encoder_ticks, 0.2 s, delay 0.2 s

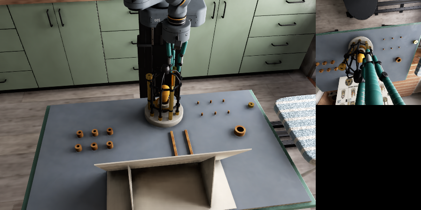R joints 45 -79 21 135 -7 29 165, 388 36 221, 0 0 -100, -67 74 0, 24. Torso joints 880. Base. Camera 1279 -61 863, -72 3 -69, 3 100 1
2563,1146,2284,3580,1965,2375,3921,24,880,0,0,2048

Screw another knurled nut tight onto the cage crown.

2563,1148,2287,3578,1965,2374,3925,39,880,0,0,2048
